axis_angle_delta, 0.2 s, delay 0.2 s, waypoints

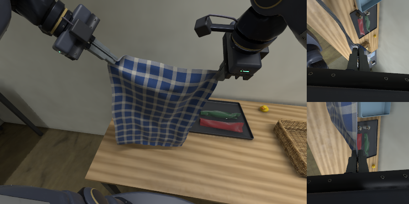R 389 -127 513, 42 -1 -91, 91 0 42, 2. L 386 177 541, 30 -58 -76, 79 -30 54, 2. Base. Head 8 45. Camera 52 12 725, 70 10 -71, 14 -99 0

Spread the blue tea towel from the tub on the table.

right position: 0.0 0.1 0.0; rotation: -0.11 -0.91 0.40 0.1; gripper: 0.0
left position: 0.0 0.0 0.0; rotation: -0.45 0.01 0.89 0.1; gripper: 0.0
base: 0.0 0.0 0.0
